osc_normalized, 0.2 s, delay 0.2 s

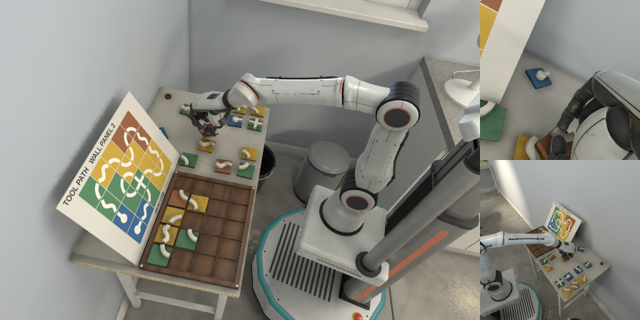R 647 -18 60, 5 -2 -100, 98 -18 5, 0, tips 25 51 154, 26 80 156, 9 64 89, -14 60 80, -31 59 73. Base. Camera 312 756 930, 14 -62 -77, -93 -35 11

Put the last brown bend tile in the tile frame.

[-0.018, 0.100, -0.002, 0.003, -0.006, 0.276, 1.00, 0.000, 0.000, 0.000, 0.000, 0.000, 0.000, 0.000, 0.000, 0.000, 0.000, 0.000, 0.000, 0.000, 0.000, 0.000, 0.000, 0.000, 0.000]
